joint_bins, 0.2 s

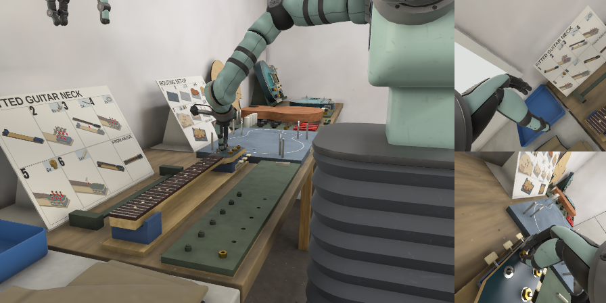R joints 85 45 -123 85 95 -81 171, 482 -325 58, 0 1 -100, 18 -98 -1, 3, tips 12 31 104, 20 49 106, 5 45 105. L joints 78 76 -55 110 101 -94 82, 501 255 391, 1 0 -100, -100 0 -1, 70, tips 12 2 105, 18 -80 105, 3 -81 105. Torso joints 386. Base. Camera 77 774 329, 32 -92 -24, -94 -33 0

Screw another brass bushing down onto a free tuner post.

144 111 97 119 154 149 130 0 127 126 129 128 129 128 128 130 128 128 127 128 128 127 128 128 221 128 128 128 128 128 128 128 128 128 129 128 128 128
